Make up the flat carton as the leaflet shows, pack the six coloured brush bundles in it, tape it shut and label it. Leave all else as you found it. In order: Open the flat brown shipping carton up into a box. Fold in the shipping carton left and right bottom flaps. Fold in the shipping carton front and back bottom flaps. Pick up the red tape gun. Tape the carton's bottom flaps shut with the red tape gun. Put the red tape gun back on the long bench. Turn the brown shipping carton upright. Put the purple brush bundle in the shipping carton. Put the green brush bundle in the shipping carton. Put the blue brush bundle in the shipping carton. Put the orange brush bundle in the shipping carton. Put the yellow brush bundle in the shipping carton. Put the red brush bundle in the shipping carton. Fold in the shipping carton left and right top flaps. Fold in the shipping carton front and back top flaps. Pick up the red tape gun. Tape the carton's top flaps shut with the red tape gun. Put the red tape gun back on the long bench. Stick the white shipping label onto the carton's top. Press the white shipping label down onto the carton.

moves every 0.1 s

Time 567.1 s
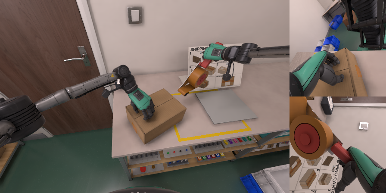C546 R591585407533559574410494544040t491485617i521541565m505540565r491535562l480533561e603518288 L497618334505600507423499564039t515480624i521427625m504424626r488424622l473421609e420562293 E500545

R503526502495502504500
R501523501495502504500e496514507
R500523500495502505500
R500521499495502505500
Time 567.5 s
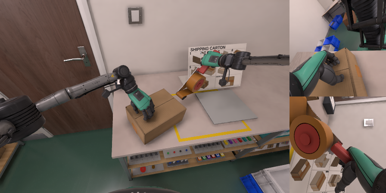C546 R592596407532565569412492547040t491485617i521541565m505540565r491535562l480533561e601525291 L497618334505600506423499564039t515480624i521427625m504424626r488424622l473421609e420562292 E500545

R500520499495502504500
R500518500496502503500
R500518500497501503500e499517501
R499517499498500503500
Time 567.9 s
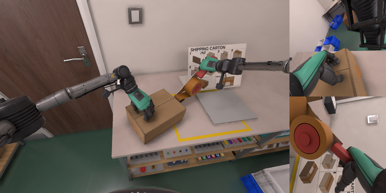C546 R592605407530569566413491549040t491485617i521541565m505540565r491535562l480533561e598531292 L497618334505600506423499564039t515480624i521427625m504424626r488424622l473421609e420562292 E500545

R500516499498500503500
R499513499498500503500
R498513499498500503500
R497512499498500503500
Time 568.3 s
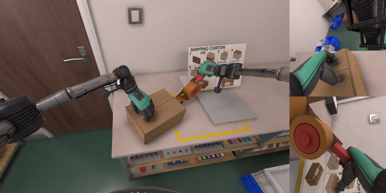C546 R592611407528571565414489549040t491485617i521541565m505540565r491535562l480533561e597537293 L497618334505600506423499564039t515480624i521427625m504424626r488424622l473421609e420562292 E500545

R497512499497500503500
R498509499497500503500e498511500
R498508498498500503500
R499504498
